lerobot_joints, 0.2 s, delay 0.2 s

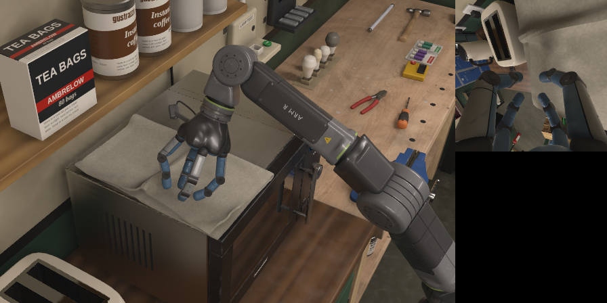R joints 7 31 -52 43 -123 -103 -20, 554 -198 344, 44 25 -86, -88 29 -37, 44, tips 0 -30 146, 30 0 147, 0 30 146, -30 0 147. Camera 702 626 1093, -21 -76 -62, -97 25 3
{"j1.pos": 7.3, "j2.pos": 31.0, "j3.pos": -52.4, "j4.pos": 43.1, "j5.pos": -123.4, "j6.pos": -102.9, "j7.pos": -20.0, "grip.pos": 29, "thumb_x.pos": 0.0, "thumb_y.pos": -30.0, "thumb_z.pos": 146.4, "index_x.pos": 29.7, "index_y.pos": 0.0, "index_z.pos": 146.7, "middle_x.pos": -0.2, "middle_y.pos": 29.6, "middle_z.pos": 146.2, "ring_x.pos": -29.6, "ring_y.pos": -0.1, "ring_z.pos": 146.5}

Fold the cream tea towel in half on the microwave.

{"j1.pos": 14.4, "j2.pos": 33.8, "j3.pos": -49.8, "j4.pos": 38.3, "j5.pos": -115.6, "j6.pos": -99.4, "j7.pos": -16.9, "grip.pos": 40, "thumb_x.pos": 0.0, "thumb_y.pos": -39.5, "thumb_z.pos": 146.4, "index_x.pos": 38.6, "index_y.pos": 0.0, "index_z.pos": 146.7, "middle_x.pos": -0.2, "middle_y.pos": 39.5, "middle_z.pos": 146.2, "ring_x.pos": -39.5, "ring_y.pos": -0.1, "ring_z.pos": 146.6}
